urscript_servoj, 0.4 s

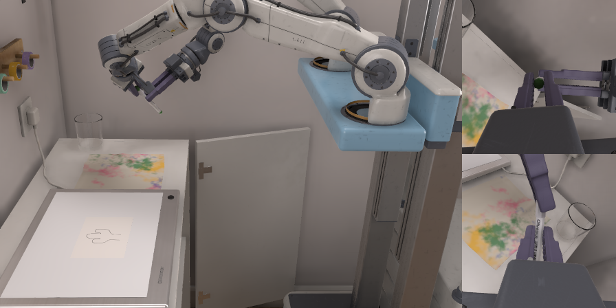R joints 20 44 122 -58 -47 -3, 791 -212 173, 71 40 -58, 61 -75 24, 9. L joints -18 67 54 60 63 -51, 815 -185 200, -9 -78 -62, -58 -46 67, 12. Torso joints 777. Camera 626 1176 653, -5 -90 -43, -100 4 3
servoj([0.3495, 0.7731, 2.1276, -1.0152, -0.8132, -0.0510]) # right
rq_move(225) # right
servoj([-0.3131, 1.1773, 0.9352, 1.0414, 1.1009, -0.8941]) # left
rq_move(217) # left
set_torso([0.777])

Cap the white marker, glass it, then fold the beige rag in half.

servoj([0.3444, 0.7700, 2.1232, -1.0184, -0.8324, -0.0481]) # right
rq_move(255) # right
servoj([-0.2997, 1.1738, 0.9044, 1.0168, 1.1344, -0.8643]) # left
rq_move(255) # left
